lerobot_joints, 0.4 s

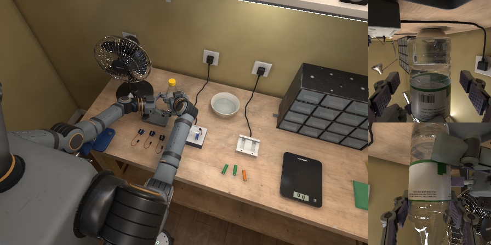R joints 18 -7 82 35 -53 -48, 670 -51 169, 68 54 -50, -62 78 1, 59. L joints 34 -8 35 85 -52 -108, 661 -61 117, 49 -85 -19, 87 50 -1, 98. Torso joints 891. Camera 14 -331 971, 54 18 -82, 32 -95 0
{"right_j1.pos": 17.7, "right_j2.pos": -6.5, "right_j3.pos": 81.7, "right_j4.pos": 35.0, "right_j5.pos": -53.4, "right_j6.pos": -48.4, "right_grip.pos": 56, "left_j1.pos": 33.8, "left_j2.pos": -8.2, "left_j3.pos": 34.8, "left_j4.pos": 85.4, "left_j5.pos": -51.8, "left_j6.pos": -108.0, "left_grip.pos": 93, "t1.pos": 891.3}

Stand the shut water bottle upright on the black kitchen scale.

{"right_j1.pos": 14.6, "right_j2.pos": -4.1, "right_j3.pos": 87.8, "right_j4.pos": 32.5, "right_j5.pos": -52.7, "right_j6.pos": -41.9, "right_grip.pos": 47, "left_j1.pos": 19.0, "left_j2.pos": -3.4, "left_j3.pos": 60.9, "left_j4.pos": 80.4, "left_j5.pos": -57.5, "left_j6.pos": -94.9, "left_grip.pos": 93, "t1.pos": 891.4}
